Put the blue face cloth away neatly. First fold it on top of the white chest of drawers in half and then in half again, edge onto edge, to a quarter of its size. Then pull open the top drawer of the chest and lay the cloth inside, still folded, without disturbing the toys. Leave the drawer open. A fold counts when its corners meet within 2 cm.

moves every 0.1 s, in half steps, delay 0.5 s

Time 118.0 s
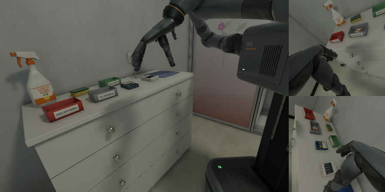C521 R530491474500600500400500502096t517487622i529606624m506607625r482607621e615499511 L503517363500600500600500497096t517513622i529394623m506393625r482393621e564495282

hold
R491514518t500501500i500499500r500497500
R476536547t500509502i500495501m500497500r501494500
R464552565t500502501i500498501r500498500
R462556571t500505501i500495501m500495500r500496500
R464554570t500504500i499494500m500495500r500495500
R463554568t500506500m500495500
R463554568t500506500i500496500m500495500r500495500
R463554568t500505500i500496500m500494500r500495500
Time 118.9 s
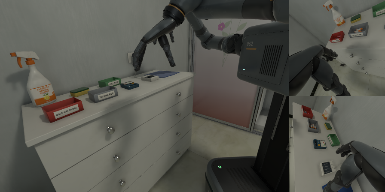C521 R525498483500600500400500502094t517493623i529603624m506605625r482602621e615505512 L503517363500600500600500497096t517513622i529394623m506393625r482393621e564495282

R462554569t500506500i499494500m500495500r500495500
R463554568t500505500m500495500r500495500
R463554568t500506500i500495500m500495500r500495500e493502499
R461552567t500506500i499494500m500494500r500495500e481502498
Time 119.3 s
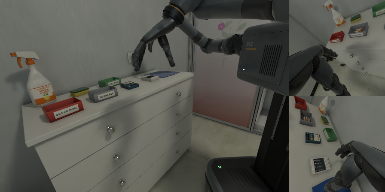C521 R517510499500600500400500502083t517498623i528596625m506599625r483597621e615512512 L503517363500600500600500497096t517513622i529394623m506393625r482393621e564495282

R461552567t500506500i499494500m500490500r500495500e471510496
R461554567t500505500i499495500m500495500r500495500e466514494
R462552569t500505500i499495500m500495500r500495500
R463552568t500505500i499495500m500495500r500495500
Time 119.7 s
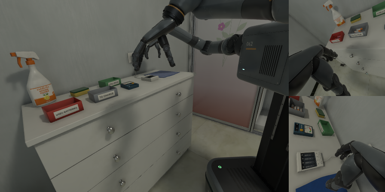C521 R509522514500600500400500502071t517504623i528590625m506593625r483591621e614513512 L503517363500600500600500497096t517513622i529394623m506393625r482393621e564495282

R472538548i500495500r500495500
R487516519t500501500i500499500m500499500r500496500
Rt500509500i500495500m500498500r500497500
R501496497t500501500i500499500m500498500
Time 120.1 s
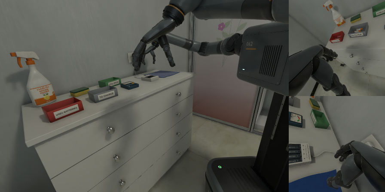C521 R500534530500600500400500503057t517510623i527583625m506585625r484585621e606516510 L503517363500600500600500497096t517513622i529394623m506393625r482393621e564495282

Rt500505500i500496500
R498516505t500497500i500502500
R497542512499500498500 L500500500
R496556515i500502500
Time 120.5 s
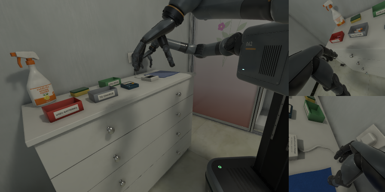C521 R497540536500600500400500503049t517514623i527579625m506581625r484580621e601518509 L503517363500600500600500497096t517513622i529394623m506393625r482393621e564495282

R496556515
R498546510
R500534504
R501526502
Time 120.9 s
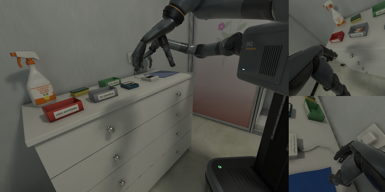C521 R497544537500600500400500503046t517516623i526578625m506579625r485579621e601520508 L503517363500600500600500497096t517513622i529394623m506393625r482393621e564495282

R500524500
R499518498
R500518500
hold
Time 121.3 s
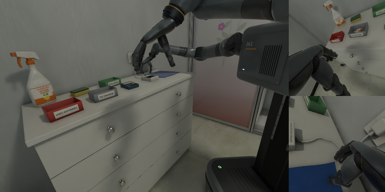C521 R496554540500600500400500503047t517515623i526579625m506579625r485579621e601523507 L503517363500600500600500497096t517513622i529394623m506393625r482393621e564495282

hold
hold
R504516500i500499500m500498500r500495500
R507514501t501505500i500497500r501494500
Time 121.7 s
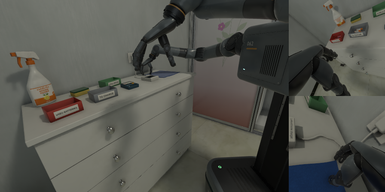C521 R496556540500600500400500503047t516515623i526579625m506579625r485579621e601524507 L503517362500600500600500497096t517513622i529394623m506393625r482393621e564495282

R509514500t501509500i500495500m500497500
R509512500t501511499i499493499m500497499r500496500
R509512500t501510499i499493499m500496499r500497500
R507512501t501509499i500494499m500496499r500496500
R507510501t501508499i500496500m500496500r500496500
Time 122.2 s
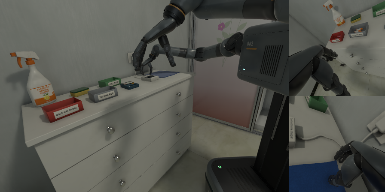C521 R497556540501600500400501503044t517517623i526578625m506578625r485576621e601524507 L503517362500600500600500497096t517513622i529394623m506393625r482393621e564495282

R506508499i500497500m500496500
R506508499t501506499i500497500m500496500r500497500
R507506501i500496500r500497500
R504504500t501504500m500497500r500497500
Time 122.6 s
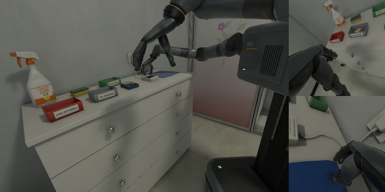C521 R499556540501600500400501503031t517525622i526571624m506574624r485572621e604524508 L503517363500600500600500497096t517513622i529394623m506393625r482393621e564495282

R500502500t500503500i500497500m500497500r500497500
R499500498t500503500i500497499m500497500r500497500
R499496498t500504500i500497500m500497500r500496500
R503484496i500497500m500497500
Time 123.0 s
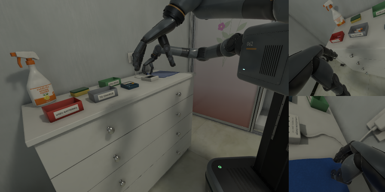C521 R500556540500600500400500503020t517532621i525567624m506570624r486568621e606524509 L503517363500600500600500497096t517513622i529394623m506393625r482393621e564495282

R508470494t500503500i500497500r500497500
R513464490t500503499i500497499m500497500r500497500
R516462486500502500500t500504499i500497499m500497500r500497500
R515470489500516500500e526480508
